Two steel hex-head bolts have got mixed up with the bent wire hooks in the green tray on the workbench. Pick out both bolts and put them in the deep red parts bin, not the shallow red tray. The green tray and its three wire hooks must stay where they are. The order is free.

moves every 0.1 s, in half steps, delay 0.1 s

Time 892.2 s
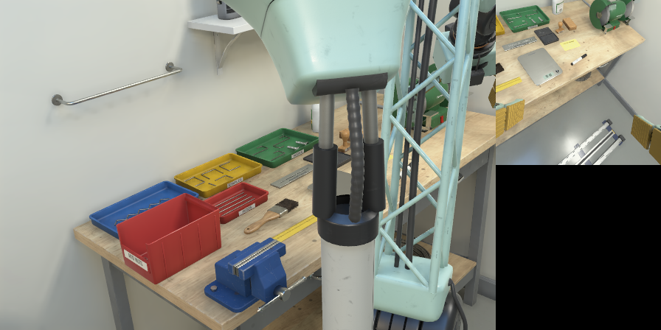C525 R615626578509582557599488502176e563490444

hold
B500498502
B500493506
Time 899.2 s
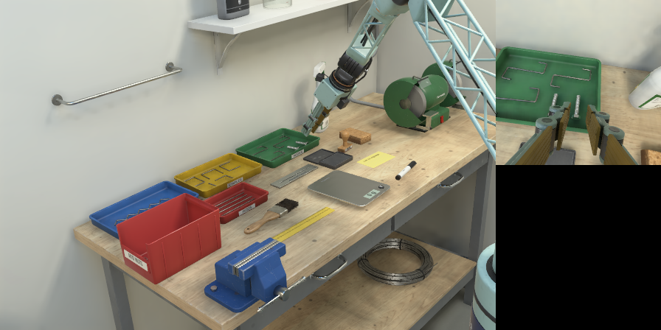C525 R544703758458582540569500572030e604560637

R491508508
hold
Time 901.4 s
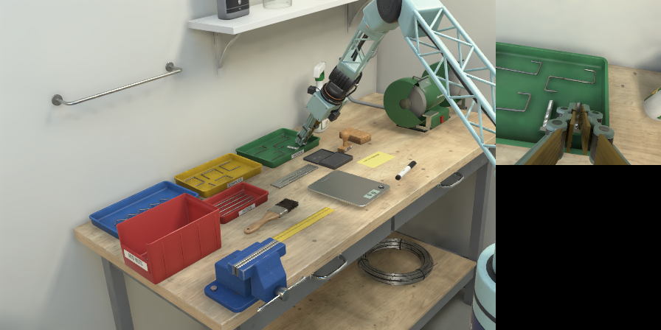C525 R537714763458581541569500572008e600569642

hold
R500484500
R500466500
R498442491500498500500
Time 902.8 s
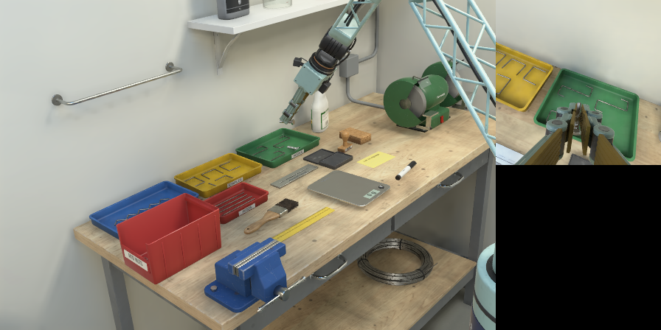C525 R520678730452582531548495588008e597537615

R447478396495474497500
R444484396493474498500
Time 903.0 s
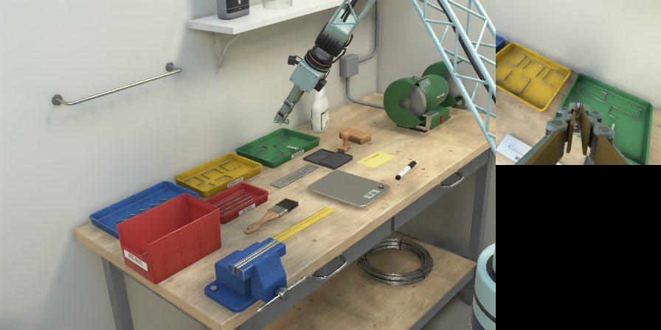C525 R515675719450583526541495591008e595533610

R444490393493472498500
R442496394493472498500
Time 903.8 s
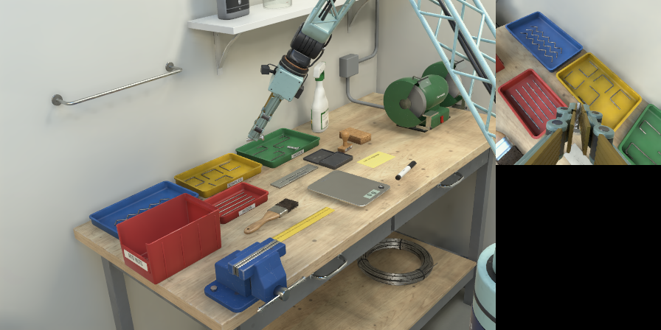C525 R492673676449586505506498600008e584525594

R444500393494472500500
R444500393496472501500
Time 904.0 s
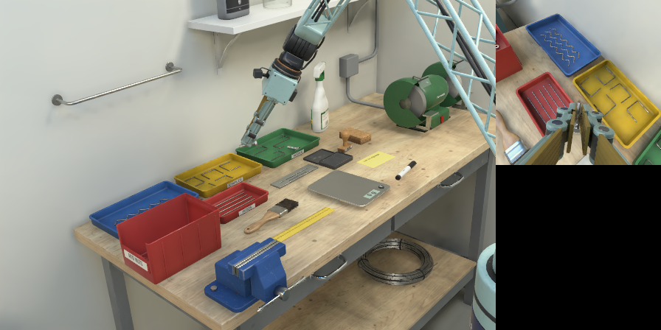C525 R486673666449586499496499600008e581524591

R444500393496470501500
R444500393496470501500
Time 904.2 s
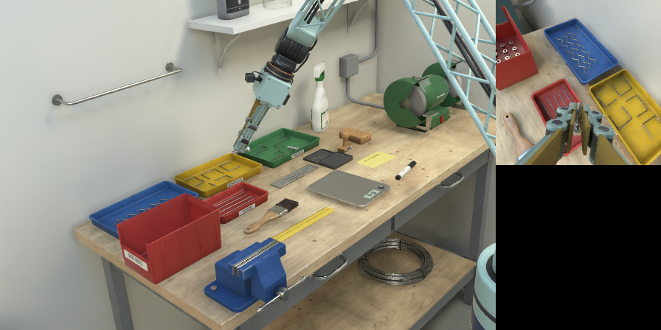C525 R481673655449586494486499599008e578524588

R444502393496470501500
R444500393497470503500
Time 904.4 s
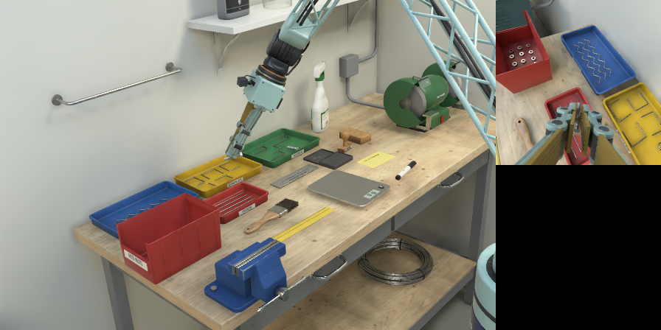C525 R477673647450586490479500598008e576523586

R444502393497470503500
R445502394496470501500
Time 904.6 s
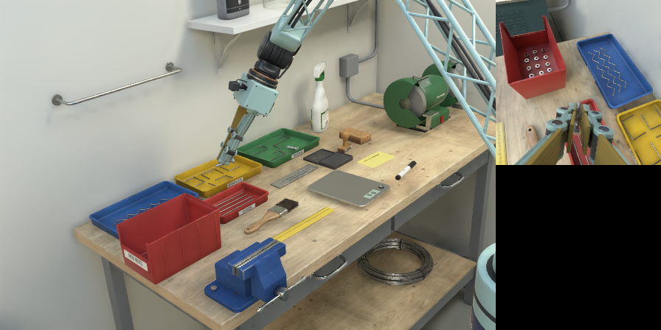C525 R469673633451586483467499594008e571523581

R448502400497470503500
R454502411497474503500
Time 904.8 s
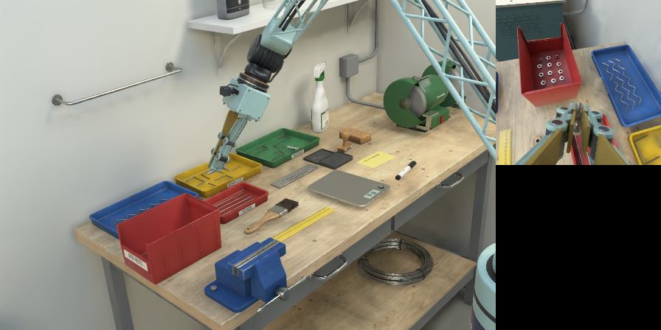C525 R464673622453586478457500590008e567524578

R460502424497478503500
R470500442497482503500
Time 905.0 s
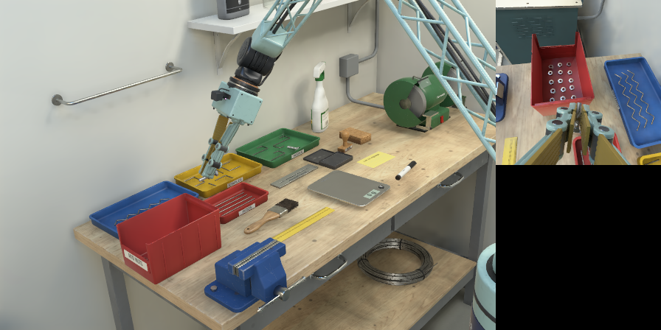C525 R459673614455586474450500586008e564524575

R478500458497488503500
R489500478498494501500
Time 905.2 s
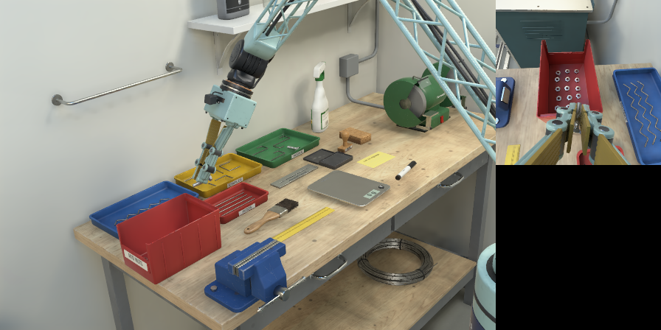C525 R456673608456585471445500583008e562525574

hold
hold
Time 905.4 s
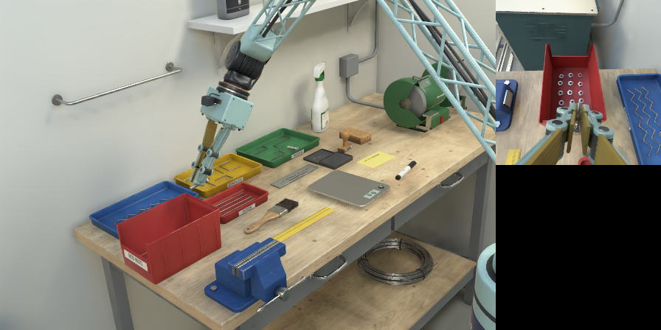C525 R455673606457585471443500582008e561525573

R500500500498500501500
hold
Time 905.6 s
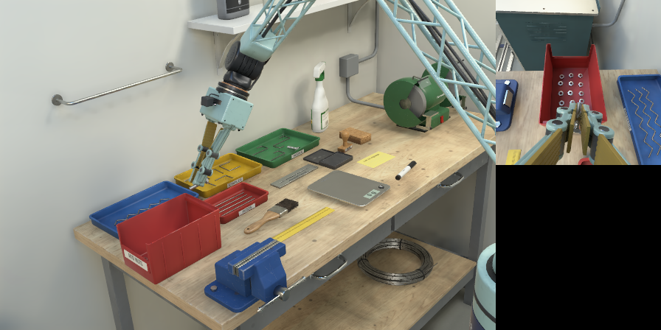C525 R456673606456585470443500582008e561525574

R500500500
R499500498
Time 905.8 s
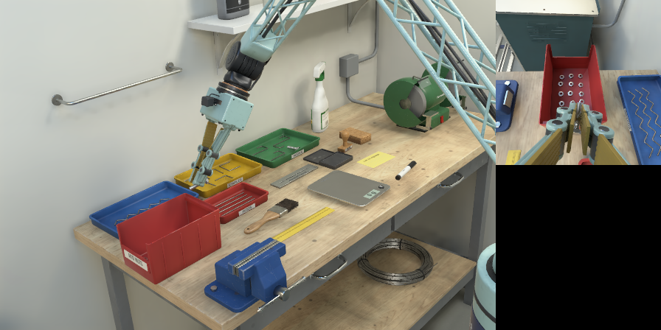C525 R455673606456585470443500582008e561525574

R487504488500502500500
R472510473500504500500
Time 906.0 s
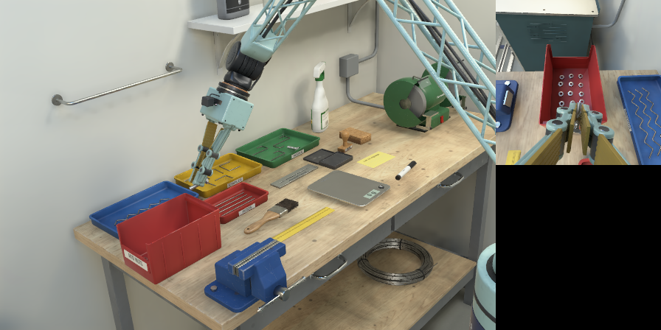C525 R455673606456585470443500582008e561525574

R456520456502508499500
R445530447502510499500
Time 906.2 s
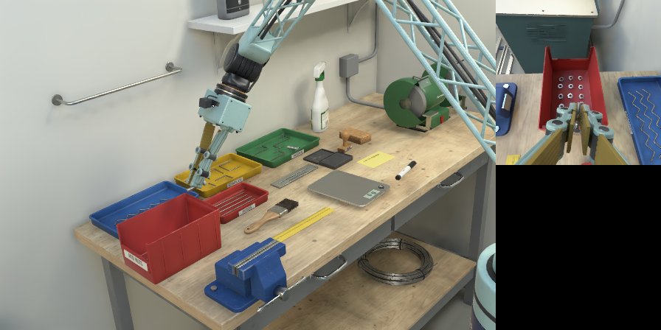C525 R453674604456585470444500583008e560525573

R438552442500510500500
R439574446498508501500
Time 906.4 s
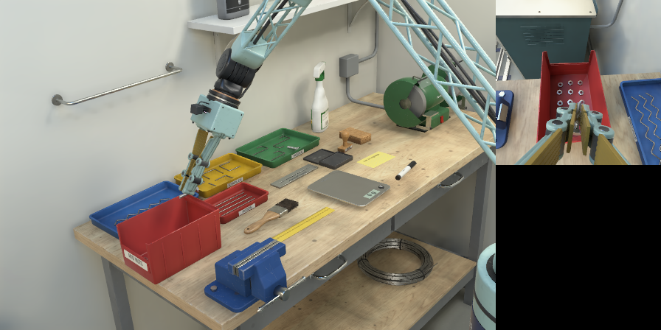C525 R446678597456585472448501585008e553528569

R451590460
R464594473501502504500
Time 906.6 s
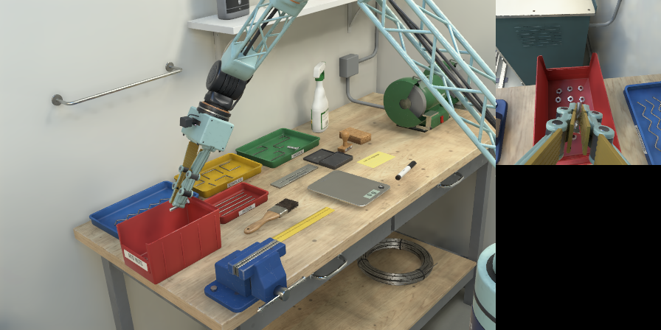C525 R441684593456585472449502586008e549530568

R476590484
R483580489
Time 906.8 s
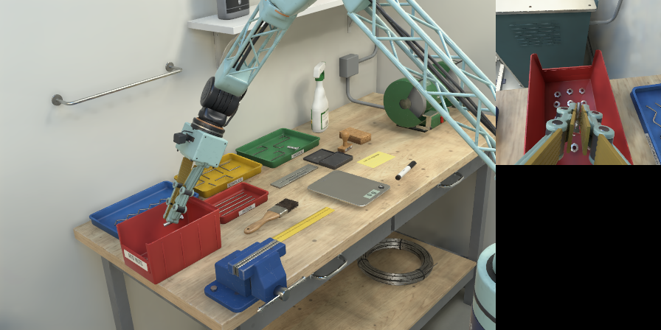C525 R436696589455585473450501586008e541539570

R486564493
R491552495
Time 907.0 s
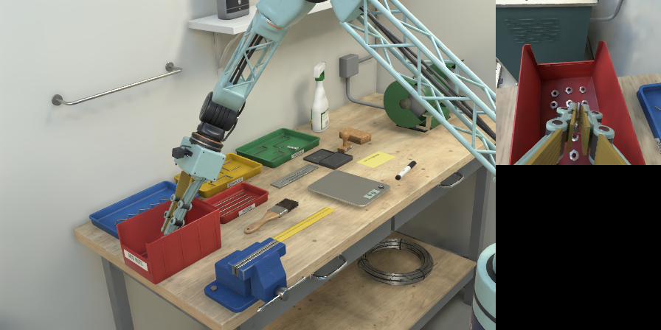C525 R434704588454585473450501586008e537543571

R493536498
R496524498503502500516
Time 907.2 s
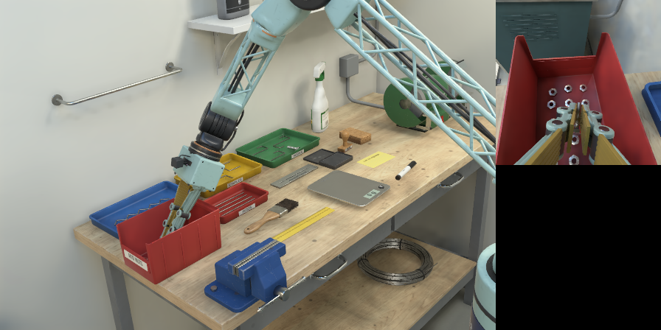C525 R433709587454585473450501587008e535546572

R499512498
R499504498500500500500
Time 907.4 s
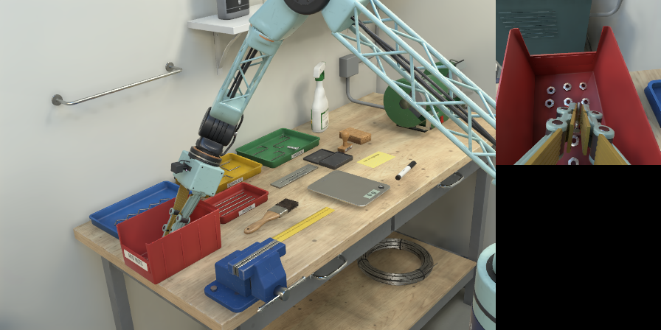C525 R433711587454585474450500587008e534546572

hold
R500500500
